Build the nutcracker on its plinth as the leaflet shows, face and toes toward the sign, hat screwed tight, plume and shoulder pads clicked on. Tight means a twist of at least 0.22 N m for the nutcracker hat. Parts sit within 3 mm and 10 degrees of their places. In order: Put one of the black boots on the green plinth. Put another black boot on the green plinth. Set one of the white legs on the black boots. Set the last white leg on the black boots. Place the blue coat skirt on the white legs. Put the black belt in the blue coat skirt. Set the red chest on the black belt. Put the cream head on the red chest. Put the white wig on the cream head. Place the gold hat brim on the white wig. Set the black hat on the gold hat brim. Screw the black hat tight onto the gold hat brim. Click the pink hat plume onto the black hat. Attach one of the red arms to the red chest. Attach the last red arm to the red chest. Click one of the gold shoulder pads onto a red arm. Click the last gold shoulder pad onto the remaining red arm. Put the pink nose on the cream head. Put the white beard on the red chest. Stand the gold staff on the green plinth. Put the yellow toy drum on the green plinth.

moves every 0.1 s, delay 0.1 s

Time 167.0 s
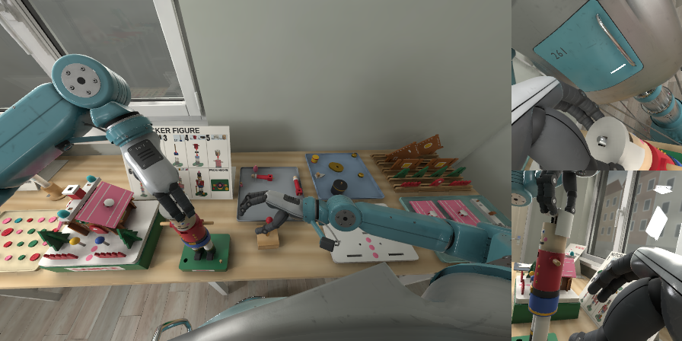C548 R499607302426565480438447557050t515514624i524579626m507579625e617582275 L462576295504600500427502568052t515487624i523420625m507421625e395554271 E484548

L500501499500504500500
L501501500500507500500
L501501501500503500500
L500502501500498500500i500507500
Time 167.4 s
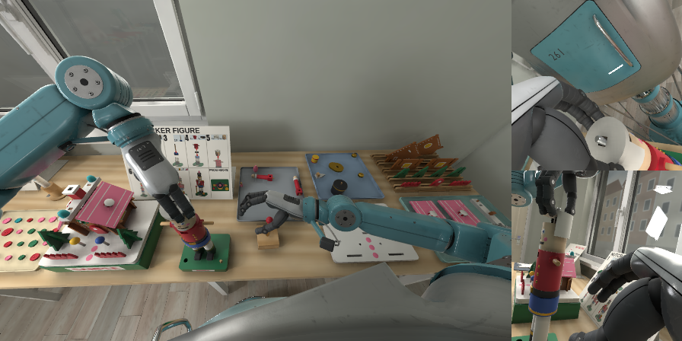C548 R499607302426565480438447557050t515514624i524579626m507579625e617582275 L462576295504600500429503571052t515487624i523420625m507421625e396555272 E484548

L499504500
L500507499
L500508499t500484497i499510499m499509499
L500507500
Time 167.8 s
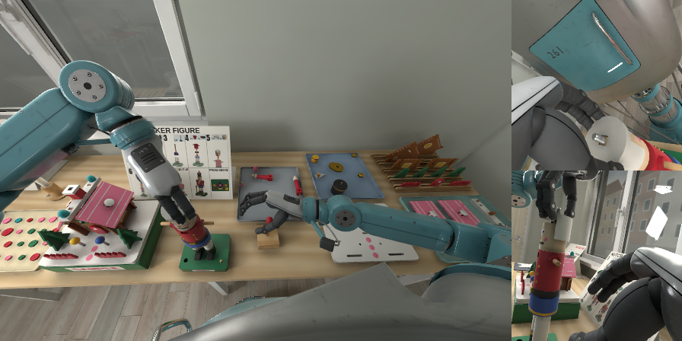C548 R499607302426565480438447557050t515514624i524579626m507579625e617582275 L462578295504600500428503570049t515485624i524420626m507422625e396556272 E484548

L500504500
Li499509499m500509498
L500501500
Lt502482498i499509499
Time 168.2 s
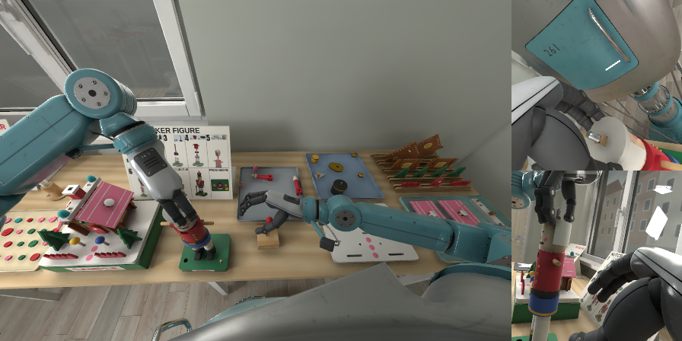C548 R499607302426565480438447557050t515514624i524579626m507579625e617582275 L462580295504600500428503570048t514485624i524422626m506423626e395557271 E484548

R503499501500501500500t500498500i500503500m500503500 Lt501488499i499506500m500506499
R517498508498506497500t500495500i500505500m500505500 Lt501498500i500501500m501500500
R533497515496511494500 Lt501503500i500498500m500496500
R543497520495513492500 Lt501505500i500497499m500494500
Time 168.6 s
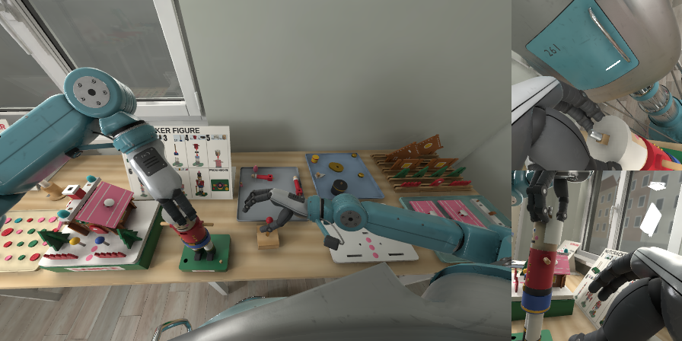C548 R504606305427567483440450562056t515512624i524582626m507583625e619581273 L462580295504600500428502570047t513484624i524422626m506424626e395557271 E484548

R545497522495514492500 L500499500t501506500i500496500m500494500
R546497522496515492500 L500489500500498500500t500506500i500495500m500494500
R546497523496515492500e515476475 L499477500499495499500t501498501i499501500m500501500
R545498524495515491500e510484476 L493471503497488498500t501491500i499505499m500505499
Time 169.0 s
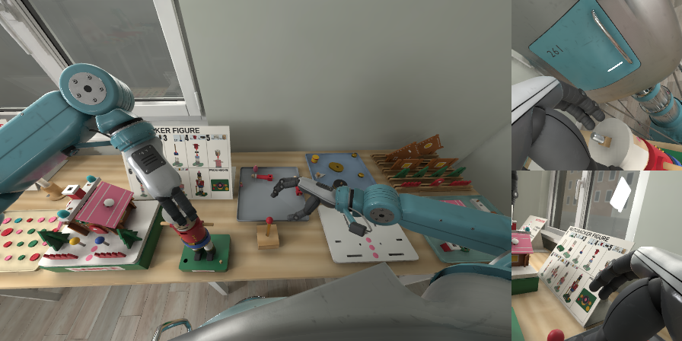C548 R523605314433574493449461577059t515510624i524583626m507584625e628568264 L462577295504600500427503568059t514490624i524416626m506416626e395556271 E484548

R545500527495516491500e506490479 L485472508494480497500t501496500i500502500m500502500
R543503529495516491500e503497483 L475475513493475495500t501496500i500502500m500502500
R541506531495515491500e500503489 L468480516492474495500t500502500
R540508532495515492500e498506495 L465487517492474495500t500501500i500501500
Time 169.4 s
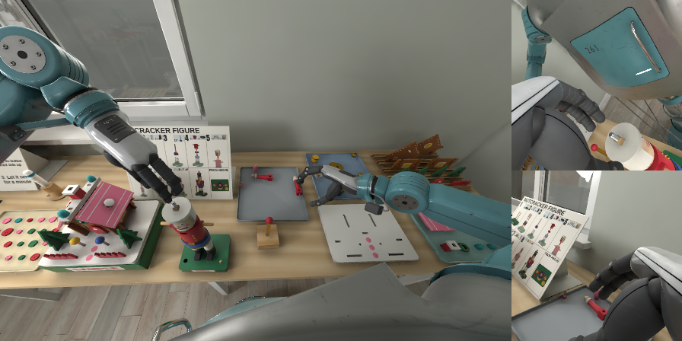C548 R542606326442582501463473589059t515510624i524584626m507584625e631562256 L454565299510599494410512543049t515484624i524420625m506420625e390551267 E484548

R540509534495516492500e498505501 L464493518493473495500
R538511535495516491500e498503509 L463502518493473496500
R535513535496515491500 L463510518493474496500
R533514536496515491500 L465517517493474495500
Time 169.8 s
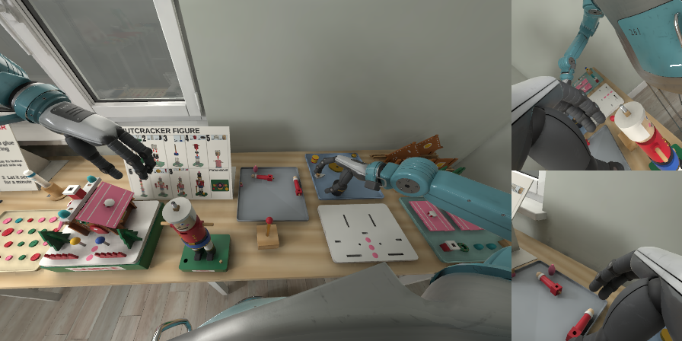C548 R559611342453588507482483597059t515510624i524584626m507584625e631564257 L439564307521597489402521503050t515485624i524421625m506421625e382551257 E484548

R532515537495515491500 L468521516493474495500
R531516537495515491500 L471522514493475496500e489505477
R531516538496515491500 L475519512494479497500
R531517539496515492500 L485511507497488498500
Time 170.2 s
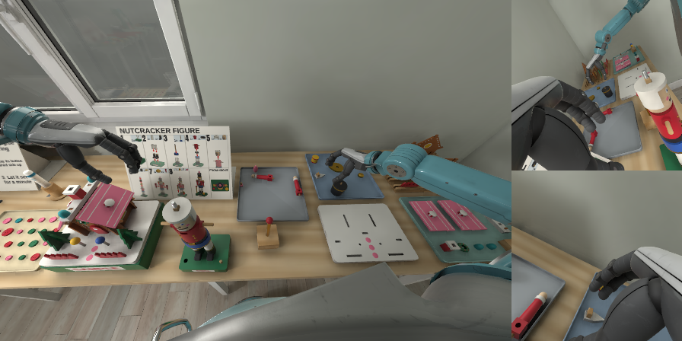C548 R573618357467594509502492600059t515510624i524584626m507584625e629563267 L426572313532594488410526464050t515485624i524421625m506421625e377554247 E484548

R529518540496515492500
R527518540495515491500 L500500500500499500500
R526518539495515491500
R526519539496515491500
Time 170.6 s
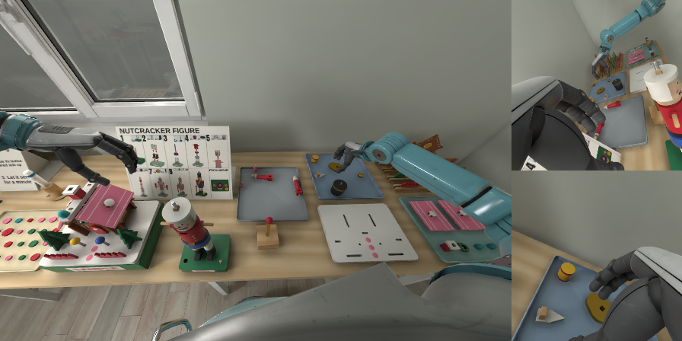C548 R585624372479597508521497598059t515510624i524584626m507584625e621573278 L423574315534593489414527457050t515485624i524421625m506421625e375555244 E484548

R526522539496515491500
R526524538495515491500
R523526534495514492500
R514529522497511493500
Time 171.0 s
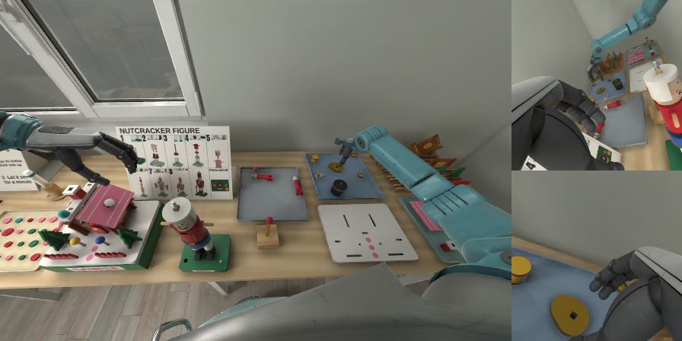C548 R597633389492600504542500591059t515510624i524584626m507584625e606580293 L423574315534593489414527457050t515485624i524421625m506421625e375555244 E484548

R504530510498508494500 L500500500
R500520503499504496500
R499508500
hold
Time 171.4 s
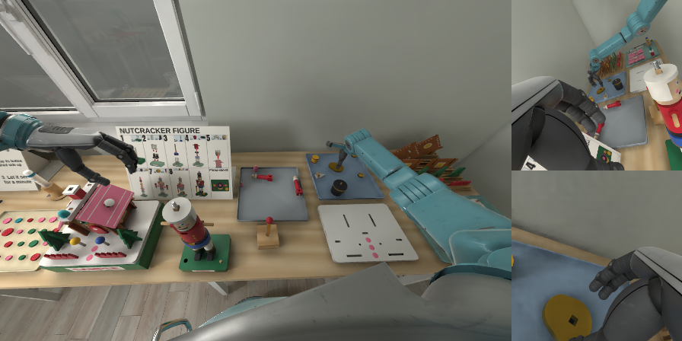C548 R602644395500600500553500585059t515510624i524584626m507584625e594582302 L423574315534593489414527457050t515485624i524421625m506421625e375555244 E484548

hold
R499509500501499500500
R498517500502498499500
R499518500502498499500
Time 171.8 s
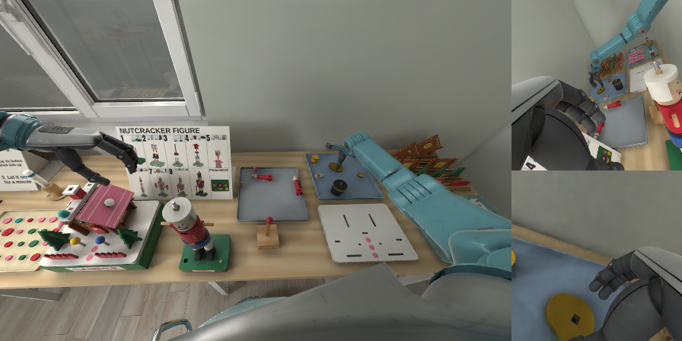C548 R601647395501600501553499585059t515510624i524584626m507584625e593583302 L423574315534593489414527457050t515485624i524421625m506421625e375555244 E484548

R500515500
R500512500
R500508500
R500504500
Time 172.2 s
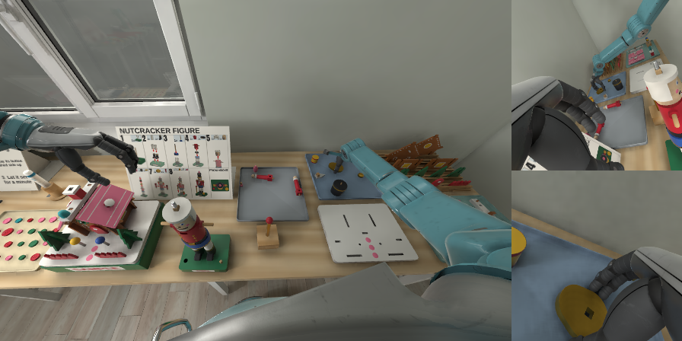C548 R601652395501600502551497586059t515509624i524584626m507584625e590584302 L423574315534593489414527457050t515485624i524421625m506421625e375555244 E484548

hold
hold
Rt500504500i500498500m500497500
Rt500506500i500495500m500495500
Rm500495500
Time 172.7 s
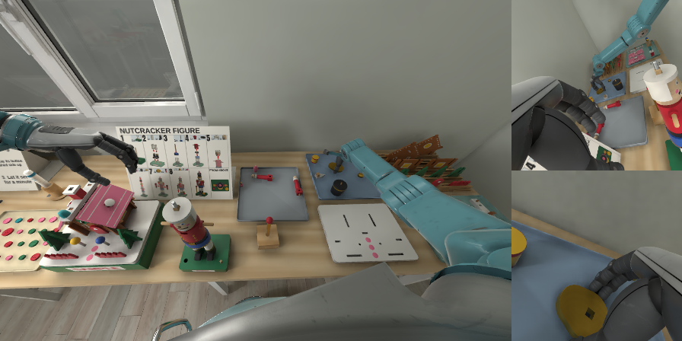C548 R601652395501600502551498586059t515509624i524583626m507584625e590584303 L423574315534593489414527457050t515485624i524421625m506421625e375555244 E484548

Ri500495500m500495500
Rt501503500i500499500m500499500
Rt501507500i500499500m500498500
Rt501511499i500497499m500497499
Rt501513499i500496499m500496499
Rt501513499i500495499m500495499
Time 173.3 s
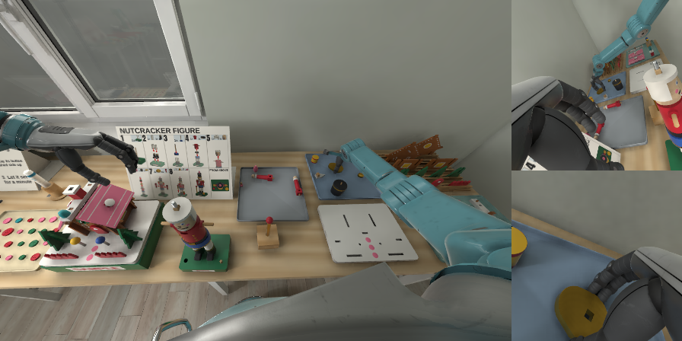C548 R601652395501600502551498586054t515510624i524579626m506579625e590584303 L423574315534593489414527457050t515485624i524421625m506421625e375555244 E484548

R501502500t501513499
R501501500m500495499
R501497500
R501494499
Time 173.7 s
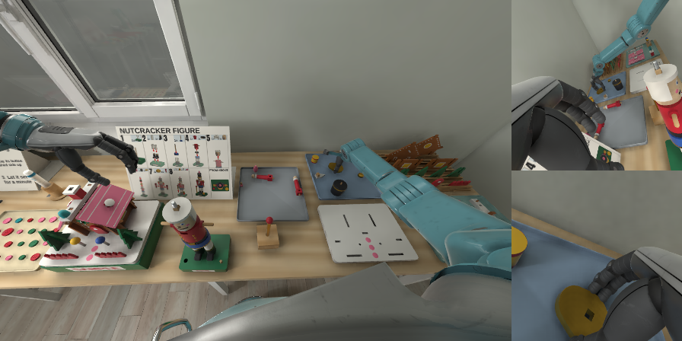C548 R601652395501600502551498586052t515511624i524578625m507579625e590584303 L423574315534593489414527457050t515485624i524421625m506421625e375555244 E484548

R501490500
R500489500 L500500500
R500489500
R500490500
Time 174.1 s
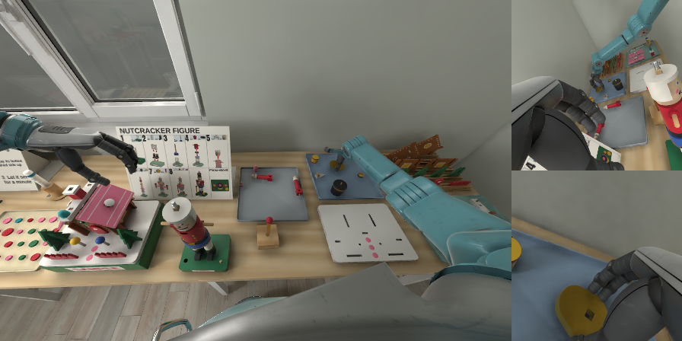C548 R601648395501600502551497586052t515512624i524579625m507579625e592584301 L423574315534593489414527457050t515485624i524421625m506421625e375555244 E484548

R500494500
hold
hold
R495489496500495500500
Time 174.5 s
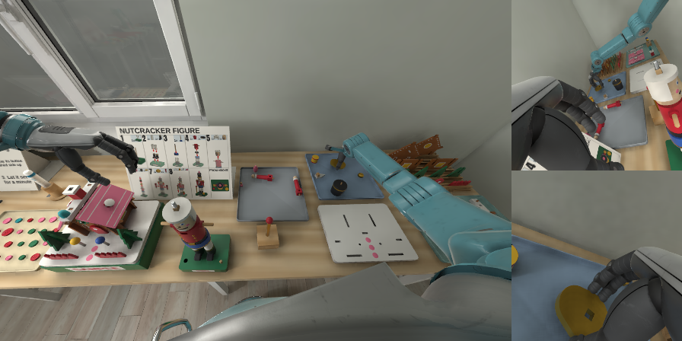C548 R601646395501600502551497586052t515512624i524579625m507579625e594584301 L423574315534593489414527457050t515485624i524421625m506421625e375555244 E484548

R488478491500491500500
R478472483500487500500
R467473476500484500500e529494480
R461474472500483500500
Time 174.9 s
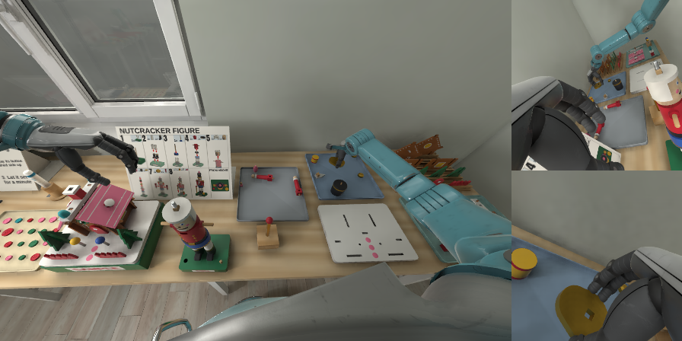C548 R594637390501600503538497592052t515512624i524579625m507579625e601583296 L423574315534593489414527457050t515485624i524421625m506421625e375555244 E484548

R460475471499483500500
R460475472499483501500
R460476472499483501500
R459477472500482500500
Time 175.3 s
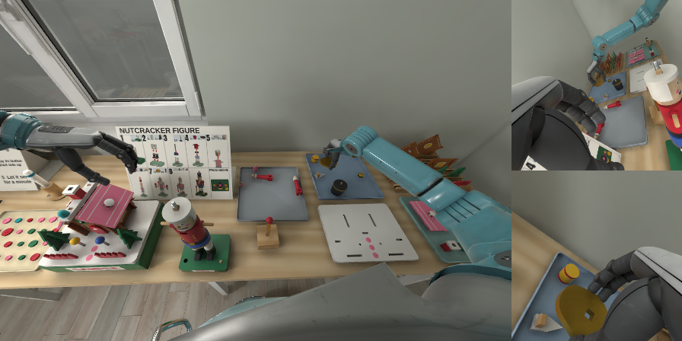C548 R577626378501600503514496599052t515512624i524579625m507579625e610580289 L423574315534593489414527457050t515485624i524421625m506421625e375554244 E484548

R458477472500482500500
R459476471499483500500
R460476471499483500500
R460477472499483500500
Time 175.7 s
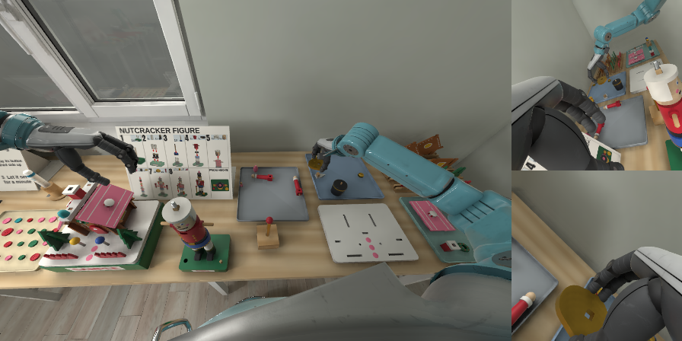C548 R562617367500600504492496600052t515512624i524579625m507579625e614577287 L423574315534593489414527457050t515485624i524421625m506421625e375554244 E484548

R459477472499483501500
R458477472500482501500
R459477472500482500500
R459478472499483500500
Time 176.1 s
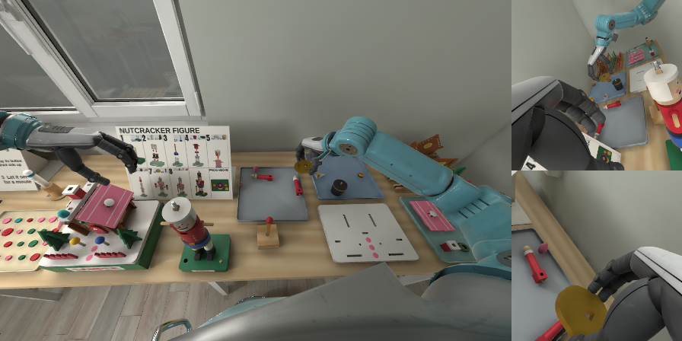C548 R544607355499600504467496594052t515512624i524579625m507579625e612576290 L423574315534593489414527457050t515485624i524421625m506421625e375554244 E484548

R459478472499483500500
R460478472500483500500
R460477472500483500500
R460477472500483500500
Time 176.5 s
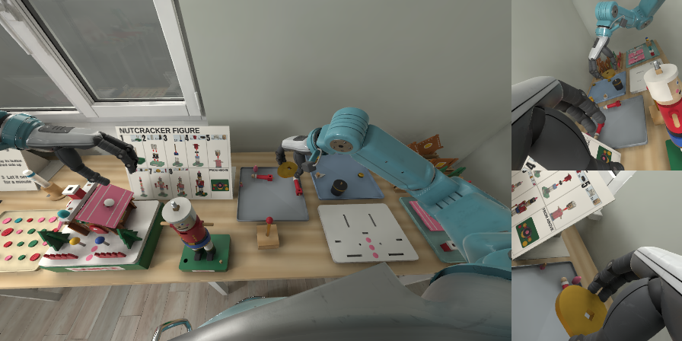C548 R525597341499600504442496581052t515512624i524579625m507579625e605578297 L423574315534593489414527457050t515485624i524421625m506421625e375554244 E484548

R459477472500483500500
R459477471499483500500
R459477471499483500500
R460477471500483501500
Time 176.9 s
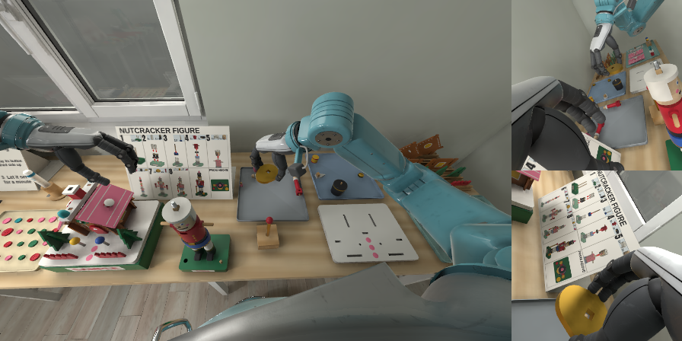C548 R507587328499600503423497564052t515512624i524579625m507579625e590579307 L423574315534593489414527457050t515485624i524421625m506421625e375554244 E484548

R460477471500483501500
R460478472499483500500
R459478473500483500500
R459478472500483500500e459477515
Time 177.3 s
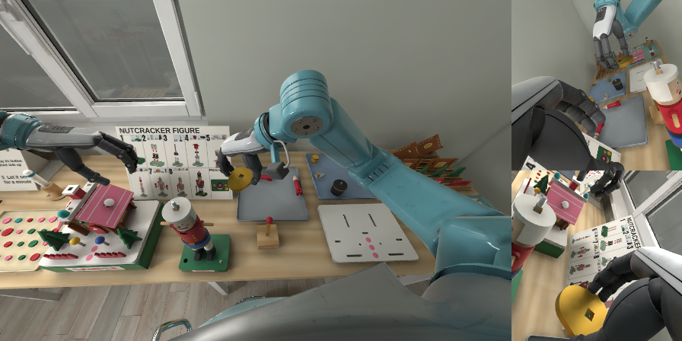C548 R490577316498600503409497542052t515512624i524579625m507579625e571575315 L423574315534593489414527457050t515485624i524421625m506421625e375554244 E484548

R459478471500483500500e462471514
R459479471500483501500e460473509
R459480471500483501500e464469507
R461484472499484500500e470464506
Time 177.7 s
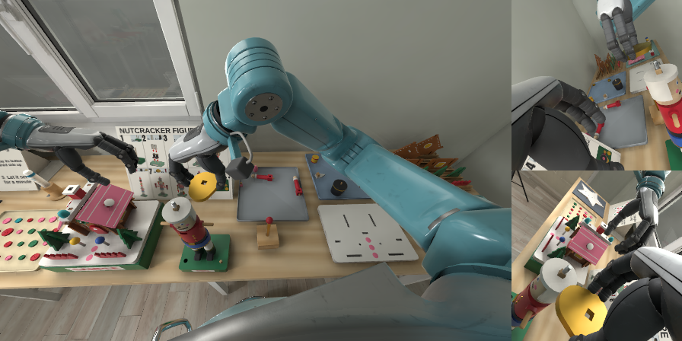C548 R472568303497600503402497518052t515512624i524579625m507579625e553564321 L423574315534593489414527457050t515485624i524421625m506421625e375555244 E484548

R466490475500486500500e473474502
R479503485500490501500e484495498
R491512495499493501500
R499511500
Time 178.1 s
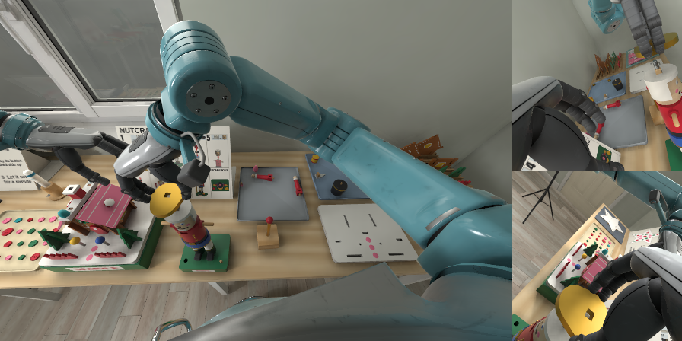C548 R460566294498600502400498500052t515512624i524579625m507579625e542554322 L423574315534593489414527457050t515485624i524421625m506421625e376555244 E484548

hold
R500501500
hold
hold
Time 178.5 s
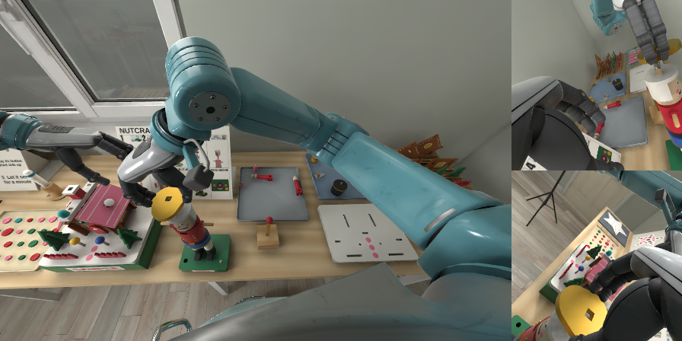C548 R460568294497600502400497498052t515512624i524579625m507579625e543556321 L423574315534593489414527457050t515485624i524421625m506421625e375555244 E484548

R500503502
R499506504500501501500
R499506503
R500504501
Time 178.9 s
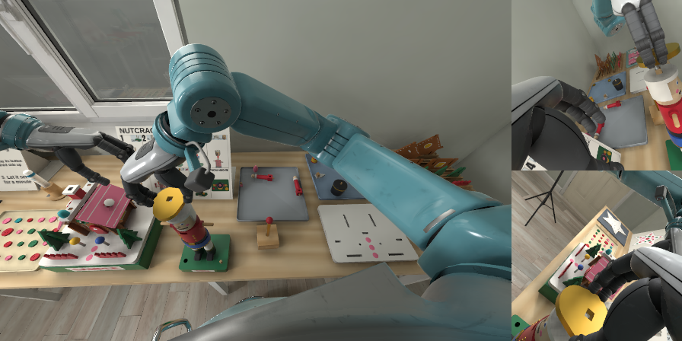C548 R460570295496600501400496499052t515512624i524579625m507579625e543557321 L423574315534593489414527457050t515485624i524421625m506421625e375554244 E484548

R501503500
R500503500
R500503500
R500503500i498495500m500494499
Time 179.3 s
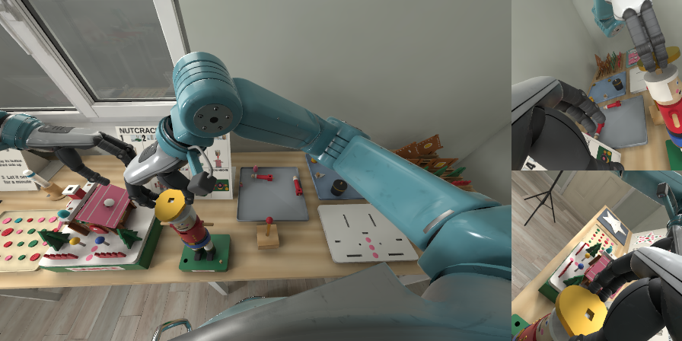C548 R460571295496600501400496499052t515512624i524579625m507579625e544559321 L423574315534593489414527457050t515485624i524421625m506421625e375555244 E484548

R500504500
R500504500
hold
hold
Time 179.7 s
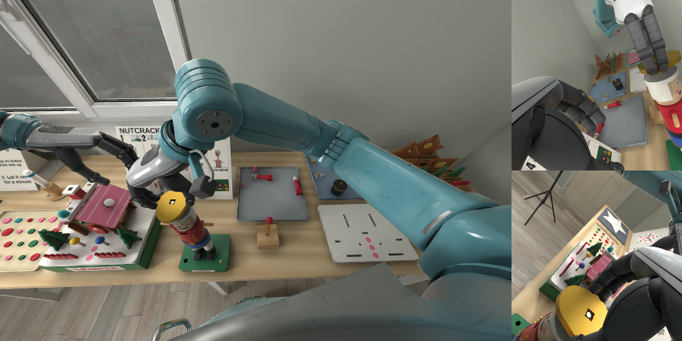C548 R460573295496600501400496499052t515512624i523579625m507579625e544560321 L423574315534593489414527457050t515485624i524421625m506421625e375554244 E484548

hold
R501502500498499500500
R501504500497499500500
R500504500
R500503500
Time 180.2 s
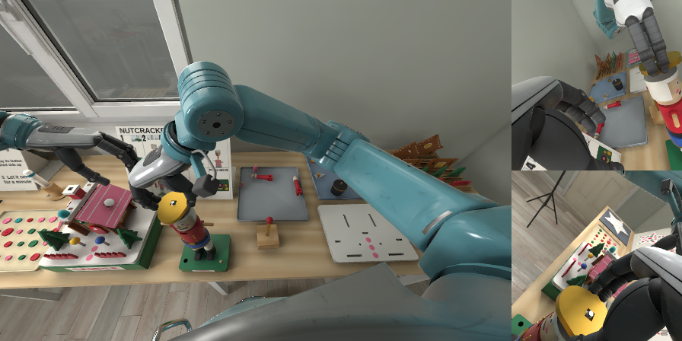C548 R460573295496600499400496498052t515512624i523579625m507579625e545561321 L423574315534593489414527457050t515485624i524421625m506421625e375554244 E484548

R500503500500498499500
R500503500500496500500
R499502500500497500500
hold
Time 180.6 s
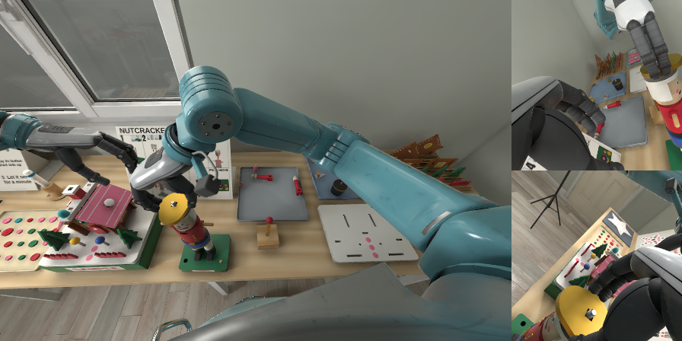C548 R460575295497600499400497495052t515512624i523579625m507579625e545562320 L423574315534593489414527457050t515485624i524421625m506421625e375555244 E484548

R500501500500504500500
R501501500500507500500
R501501500500503500500
R500501501500499500500
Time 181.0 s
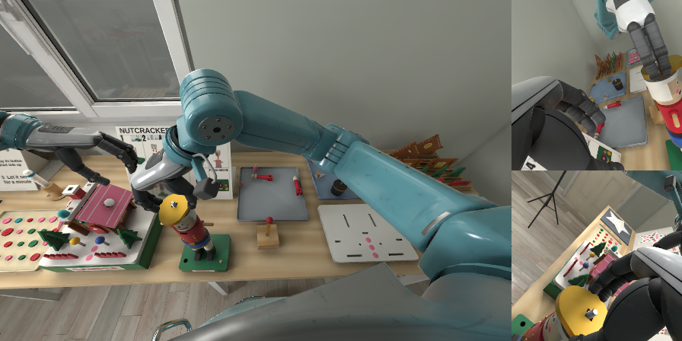C548 R460575295497600499400497499052t515512624i523579625m507579625e545562320 L423574315534593489414527457050t515485624i524421625m506421625e375554244 E484548

R500503500500498500500
R500505500
R500504500
R500502500
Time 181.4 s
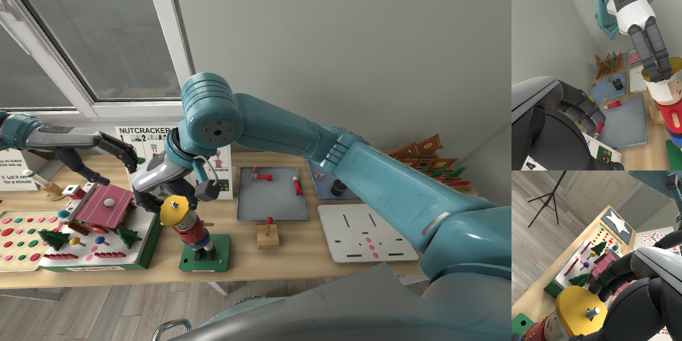C548 R460577295497600499400497498052t515512624i523579625m507579625e546563320 L423574315534593489414527457050t515485624i524421625m506421625e375554244 E484548

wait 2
Rt500508499m500495499
Rt500503500i500498500m500498500
Rt500501500i500501500m500501500
Rt500501500
Rt500499500i500502500m500502500
Rt500498500i500503500m500502500
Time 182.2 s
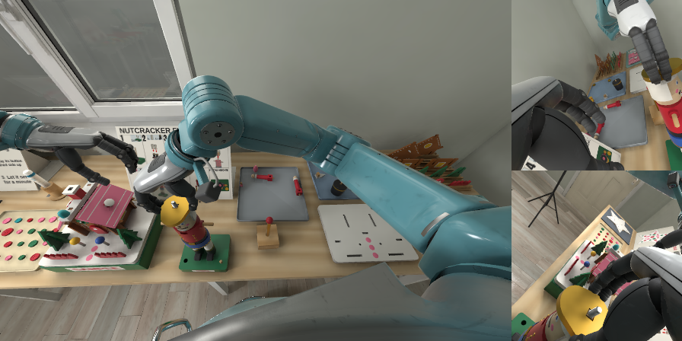C548 R460577295497600499400497498054t515511624i523580625m507580625e546563320 L423574315534593489414527457050t515485624i524421625m506421625e375555244 E484548

Rt500494500i500507500m500506500
Rt500490500i500510500m500511500
Rt500492500m500508500
Rt500497500i501504500
R500497500
